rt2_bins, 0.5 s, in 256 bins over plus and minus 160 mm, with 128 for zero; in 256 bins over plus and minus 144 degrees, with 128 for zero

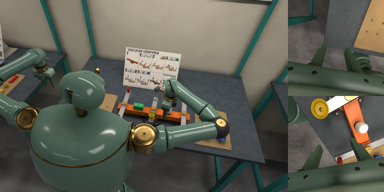R 370 -324 192, 1 1 -100, 97 -25 1, 70. L 390 402 243, 0 0 -100, -1 -100 0, 45. Base. Camera -317 -293 1019, 68 11 -72, 18 -98 3

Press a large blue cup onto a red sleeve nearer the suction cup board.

0 126 36 115 128 128 124 93 128 128 128 128 128 128 151 128 128 128
